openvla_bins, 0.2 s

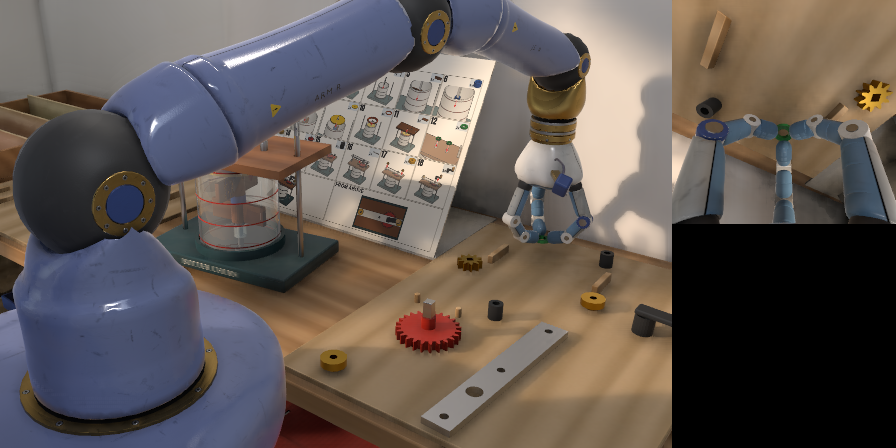R 291 23 1056, 1 92 39, -82 -21 52, 15, tips 0 -16 132, 13 8 132, -13 7 132. Base. Camera 475, -1 -92 -39

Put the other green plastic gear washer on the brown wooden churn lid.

126 124 124 128 128 128 1 128 128 128 128 128 128 128 128 128 128 128 128
